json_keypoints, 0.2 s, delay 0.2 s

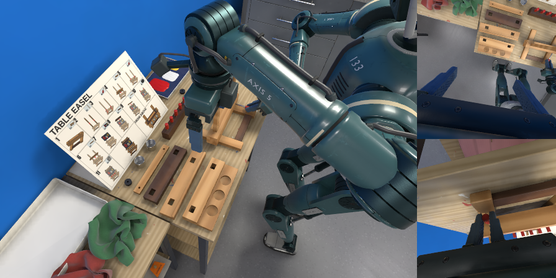R 381 -98 43, 69 1 -72, -2 100 -1, 13. L 374 373 489, 0 0 -100, 0 -100 0, 110. Base. Camera 248 690 921, 21 -53 -82, -92 -39 1
{"right": {"points": [297.9, -98.5, 129.3, 381.4, -114.1, 43.0, 380.9, -81.4, 42.7]}, "left": {"points": [374.3, 373.3, 608.8, 374.4, 308.4, 488.8, 374.3, 438.4, 488.8]}, "base": [0.0, 0.0, 0.000]}

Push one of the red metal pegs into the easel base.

{"right": {"points": [303.4, -98.7, 129.9, 386.8, -107.9, 43.5, 386.4, -87.9, 43.3]}, "left": {"points": [374.5, 373.3, 608.6, 374.7, 308.4, 488.6, 374.5, 438.4, 488.7]}, "base": [-0.1, 0.0, 0.000]}
